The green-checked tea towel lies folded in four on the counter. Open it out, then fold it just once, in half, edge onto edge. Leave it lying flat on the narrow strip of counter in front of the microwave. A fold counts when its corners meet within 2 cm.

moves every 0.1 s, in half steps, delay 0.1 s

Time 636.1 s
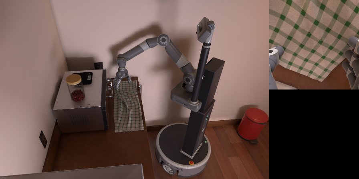C540 R465810629499600499419499441134t500421677i530579678m500579679r470580678e556698636

R515466476500486500500t500499499r500500499
R522470457501480498500m500499500r500501500
R529472440499474497500t500504501i500498500m500496500r500498500
R528476429501472498500t500504500i500495500r500495500
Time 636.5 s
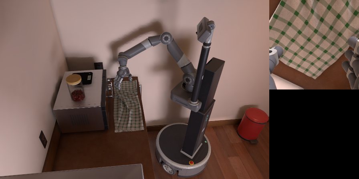C540 R469801622500600499428499431135t500420676i530578678m500579678r470580678e560692634

R524482422501470498500t500504500m500496500
R518490417499468497500i500496500m500496500r500495500
R513500414498470499500t500501500i500497500m500496500r500496500
R511504409500470500500t500502500
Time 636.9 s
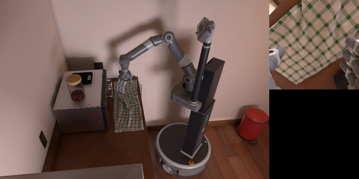C540 R474797604501600499446500416126t500424676i530573678m500574678r470574678e563688628

R510500402500468500500t500499500i500499500m500500499r500499500
R511498400500466500500m500500499r500499500e484504478
R515498402498468499500t500501500i500499500m500499500r500498500
R514498404498470499500t500506501i500496501m500497501r500496501
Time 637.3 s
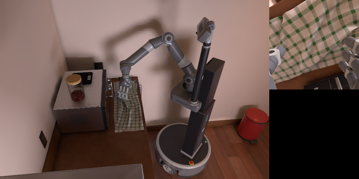C540 R477798582501600500469500405125t500424676i530572678m500572678r470572678e560688623

R511500404500470500500t500502500i500499500m500499501r500499500
R504502405500470500500t500505500i500498500m500496500r500498500
R497502406498472499500t500499500i500501500m500501500r500501500
R484504404497472501500t500504500i500498500m500498500r500498500
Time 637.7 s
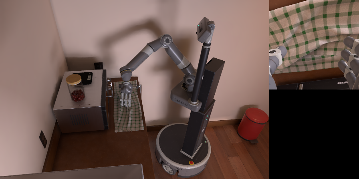C540 R479798561501600500492500400117t500428677i530570678m500569678r470569678e555689616

R474508403497472501500t500499500i500501500m500501500r500501500
R469512407496474500500
R466514417496476500500i500501500
R467510433496480500500
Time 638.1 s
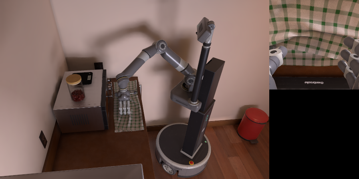C540 R474800541502600498512498401118t500428677i530570678m500570678r470569678e544697606

R468508448497484501500
R472510463499486502500
R474512476499488502500t500500499
R478512482499490502500
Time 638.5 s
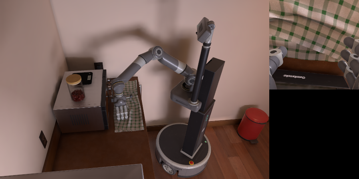C540 R467802530503600497525497403118t500428677i530570678m500570678r470570678e537706597

R481510485499492502500
R485510490499492502500
R488506494
R493504496
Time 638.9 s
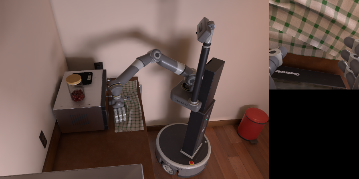C540 R463804527503600497531496405118t500428676i530570678m500570678r470570678e533710594

hold
hold
hold
hold
R500502500
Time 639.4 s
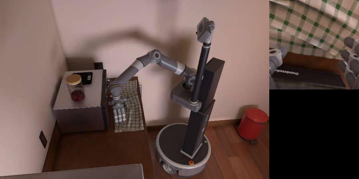C540 R462805527502600497531496405118t500428676i530570678m500570678r470570678e533711593

R502506501
R501512503e494508508
R500516504
R500518504
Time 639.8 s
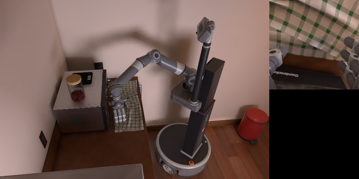C540 R462807527502600497531496405118t500428676i530570678m500570678r470570678e532712594

R504518502500498500500
R504514500
R502508501
R502504501
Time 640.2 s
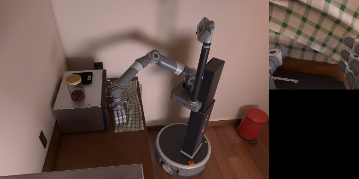C540 R463810528502600497532496405118t500428676i530570678m500570678r470570678e531713595

hold
hold
R500498500
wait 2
R500502500
R500506500
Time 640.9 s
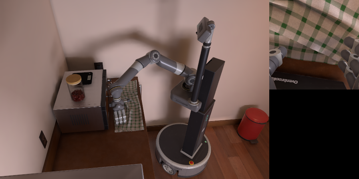C540 R463811528502600497532496405118t500428676i530570678m500570678r470570678e531713595

R500508500
R500508500
hold
R499504502
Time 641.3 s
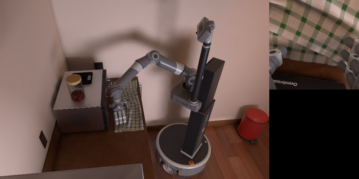C540 R463812528502600497532496405118t500428676i530570678m500570678r470570678e531714595

R501504503
R501504503
R500504500
R498504499
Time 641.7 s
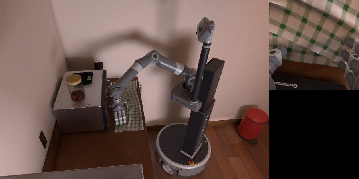C540 R463813528502600497532496405118t500428676i530570678m500570678r470570678e531714595

R498506499
R500508500
R500500500
Rt500500501
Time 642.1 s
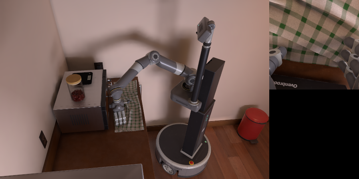C540 R463813528502600498531497405119t500428675i530570678m500570678r470570678e531714594

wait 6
R500504500
Rt500500499
hold
R502504501
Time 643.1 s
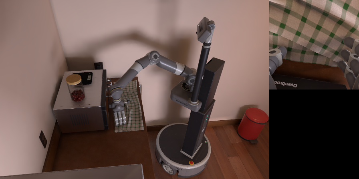C540 R463813528502600498532497405119t500428676i530570678m500570678r470570678e531714594

R502504501
R500504500
hold
R500506500t500501501
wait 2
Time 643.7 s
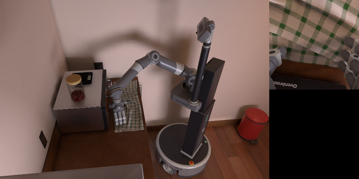C540 R463813528502600498531497405119t500427675i530570678m500570678r470570678e531715594

hold
R500506500498500499500
hold
R500504500498500499500
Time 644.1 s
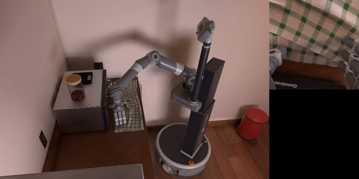C540 R463814528502600499531498405119t500427676i530570678m500570678r470570678e531714593

Rt500500501i500502500m500502500r500502500
Rt500499501r500503500
R501504498t500497501i500504500m500504500r500505500
R500504496498502499500
R500504496t500495500i500504500m500504500r500504500
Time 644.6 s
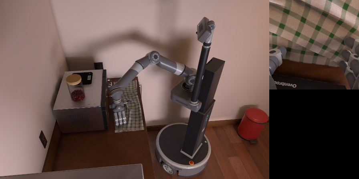C540 R463813527501600499531498405122t500426676i530572679m500572678r470572678e531714593

Rt500495500
R501504498t500494499i500504500m500504500r500503500
R502504496498502499500t500495499
R500504496t500496499
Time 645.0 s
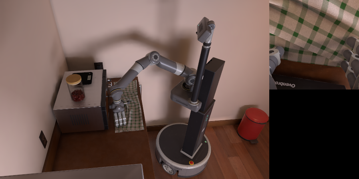C540 R463814526501600499531499405131t500421676i530576679m500575679r470576678e531715592

hold
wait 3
R502504501r500502500
R502508501500500500500r500502499
hold
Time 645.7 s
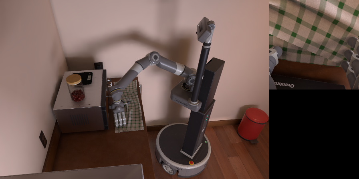C540 R463814526502600499530498405136t500418675i530578679m500577679r470577678e531715592

Rt500499500
R500508500t500501500i500500499
Rm500501499
hold
Rt500501501r500501500
hold
R503508499t500502501
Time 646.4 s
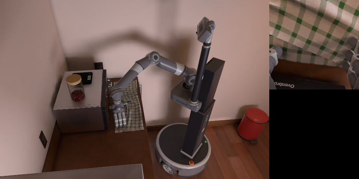C540 R463814526501600499530499404137t500418675i530578678m500578678r470578678e531715592

Rt500500501i500502500m500501500r500502500
R501508498r500503500
R502508496t500499500i500503500m500503500r500504500
R502510496t500499500r500504500
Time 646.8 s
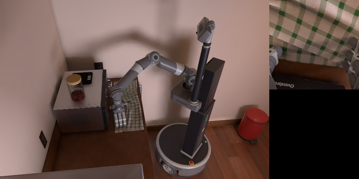C540 R463814526501600500530500404138t500417676i530580678m500579678r470580678e531715591

R500508496498502499500t500497500i500502500m500503500r500505500
R501508494
Rt500496501i500503501m500503501r500505500
R501508498t500499501
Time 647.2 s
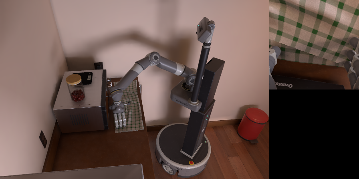C540 R463814525501600500529500404144t500414675i530582678m500582678r470584678e531715591

R501508498i500503501
hold
Ri500501500r500499500
Rt500502501i500502500m500501500r500501500
Rt500506502i500499500m500499500r500498501
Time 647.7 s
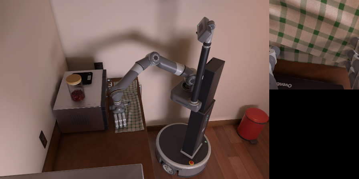C540 R463814524501600500529499404148t500413676i530585679m500585679r470587678e531715590

Rt500508503i500498501m500497501r500497502
R501510498t500506502i500498500m500498500r500497501
R502510496498502499500t500500501i500501500m500502500r500499500
Rt500496499i500503499m500504499r500502499
R501508498t500495499i500505499m500506499r500503499
R499508497t500495499i500506499r500504499
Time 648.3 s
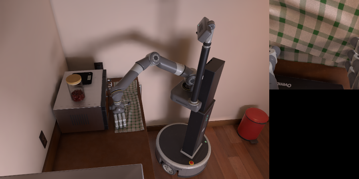C540 R463814524501600500528500404149t500413676i530585679m500585678r470586678e531715590

R499508497t500495499i500506499m500503500r500504499
R501508498498502499500t500495499i500505499m500502500r500505499
Ri500501500r500505499
R500508500r500504500
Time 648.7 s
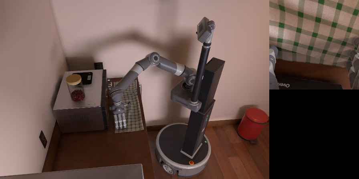C540 R463814523501600500527500404152t500408675i530592677m500590678r470590678e531715589

Rt500498500i500498501
Rr500500501
hold
R500500500500500500500r500498500
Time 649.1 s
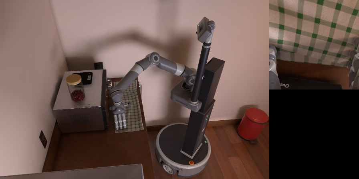C540 R463814522501600500527499404152t500405675i530591678m500590678r470593678e531715589

R499502502t500501500r500498500
hold
R501498503499500497500r500498501
R502494501t500502501r500498501
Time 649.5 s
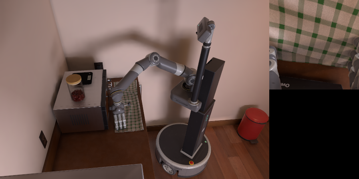C540 R463814523501600500527500404152t500405675i530591678m500591678r470592678e531715589

R502488501
R502482501
R500480500
R498480499502500501500
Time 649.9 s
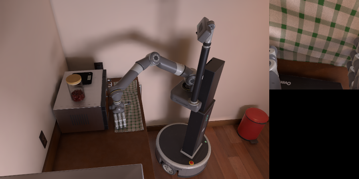C540 R463812523502600500527499404152t500407676i530591678m500591678r470591678e531714590

R501478498
R503480499
R504482502500502500500
R505482503501506498500
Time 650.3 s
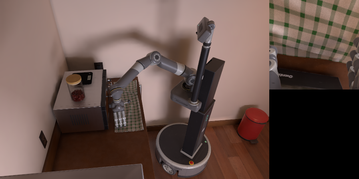C540 R463807523501600500527500404152t500407676i530591678m500591678r470590678e532712589

R512480504501510498500
R518478505500512500500
R520478506500514500500
R519480507500514500500
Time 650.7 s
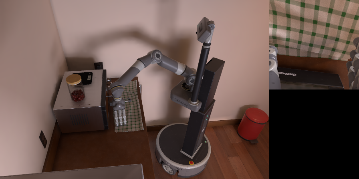C540 R466803523502600500521500402152t500407676i530591678m500591678r470590678e535709590

R515486506500512500500
R512488504500508500500
R506492501500506500500
hold
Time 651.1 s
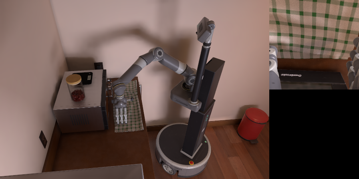C540 R469799524501600500512500401152t500407676i530591678m500591678r470590678e537704591

hold
R501500503500502500500t500505500i500495500m500494500r500495500
R502500505500504500500t500512500i500488500m500487501r500488500
R504500509500510500500m500488500
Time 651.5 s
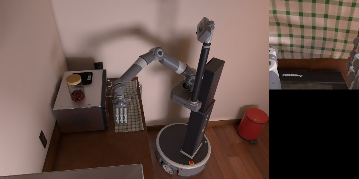C540 R469799524501600500510500401152t500407676i530590678m500591678r470590678e538704591

R506500514500514500500t500509499i500490499m500489500r500490499
R509498518500518500500t500507499i500489499m500490499r500490499
R511498522500524500500t500507500i500490500m500496500r500490500
R512498524500526500500t500507500i500495500m500496500r500496500
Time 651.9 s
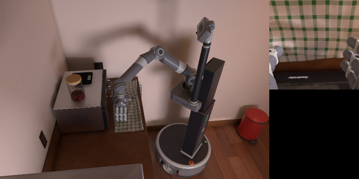C540 R470799527501600500499500400129t500421676i530574678m500573678r470574678e539702593

R512498524500528500500i500499500m500499500
R511498526501530498500t500498500i500497500m500496500r500498500
R510498528501532498500t500499499i500499500r500498500e512488520
R510496528500534500500t500501499m500500499r500501500
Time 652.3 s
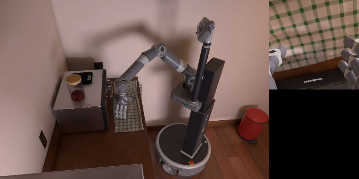C540 R472799532501600500478500403120t500427677i530569678m500570678r470570678e542698596

R511498531500534500500t500506500i500498500m500498500r500498500
R512498529500532500500t500504500i500501500m500499500r500499500
R512500529500530500500t500504500i500498500m500497500r500498500
R512500529500528500500t500501500i500501500m500500501r500500499
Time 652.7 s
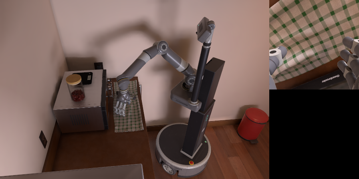C540 R474798539501600500453500412116t500429676i530567678m500568678r470568678e546695600

R510500525500528500500m500501500r500501500
R508500524500528500500r500501500
R505500525500528500500
R504502527501530498500
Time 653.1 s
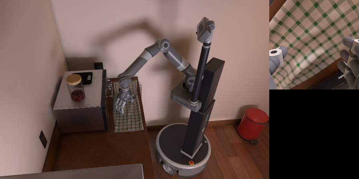C540 R476798544501600499435500424115t500430676i530568678m500568678r470569678e549691602

R504502527501530498500
R506502528498532499500
R504504531500534500500
R504504531500532500500
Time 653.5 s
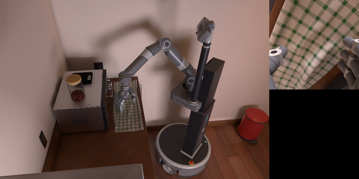C540 R477799550501600499419500442115t500430676i530568678m500568678r470569678e552689603

R506504528500532500500
R503504529500532500500
R502502526500528500500
R502504526500526500500
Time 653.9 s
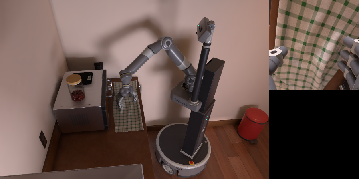C540 R477800556501600499408500462115t500430676i530568678m500568678r470569678e555687605

R501504523500524500500
R501502521500520500500
R501500516500516500500
R502500510500512500500
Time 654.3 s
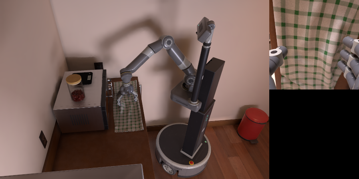C540 R477800562501600499402500481115t500430676i530568678m500568678r470569678e556686605

R502500505500508500500
R501500503
hold
hold
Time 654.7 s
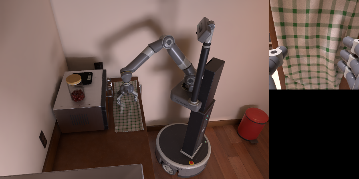C540 R477801564500600498401500489115t500430676i530568678m500568678r470569678e557685606

R500506500
R501514498
R501522498
R501526498e485512503
R502528496
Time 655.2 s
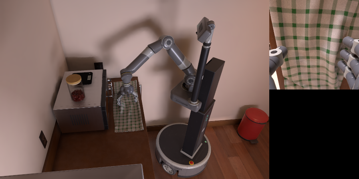C540 R477803564501600499401500489115t500430676i530568678m500568678r470569678e556686605

R503526499
R503520499502500501500
R503514499
R503508499
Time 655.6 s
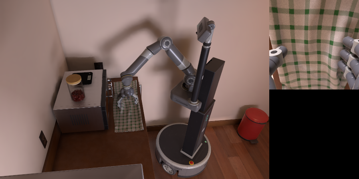C540 R477809564500600499401500489115t500430676i530568678m500568678r470569678e553688606

hold
hold
hold
R500502500
R499508502
